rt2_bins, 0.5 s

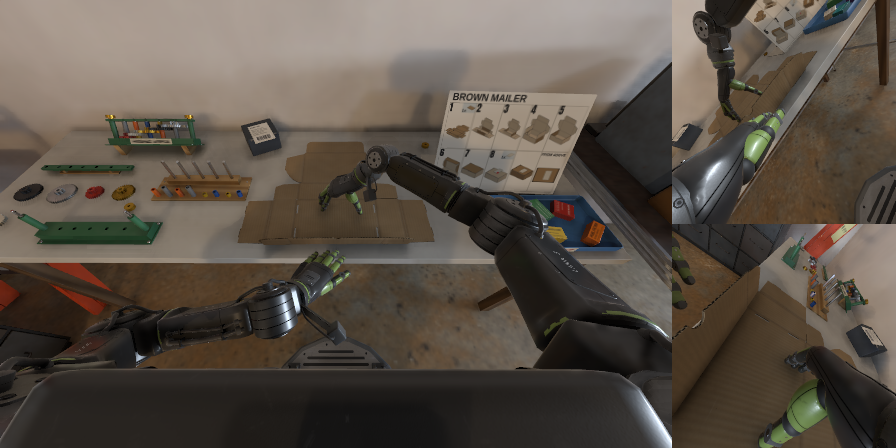R 547 -16 730, -1 -4 -100, 18 98 -4, 96, tips 15 -12 123, 21 106 124, 4 107 125, -13 107 122, -28 104 102. L 279 36 736, 3 -2 -100, -90 44 -3, 29, tips 56 -104 74, 27 -143 97, 4 -153 102, -17 -142 101, -39 -120 88. Base. Head 0 55. Camera 94 1 1297, 57 0 -82, 0 -100 0

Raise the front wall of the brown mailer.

0 130 128 116 128 128 128 0 128 128 128 128 128 128 128 128 128 128 128 128 128 128 128 139 110 127 128 129 134 177 128 128 128 128 128 128 128 128 128 127 128 128 128 128 128 128 128 128 128 128
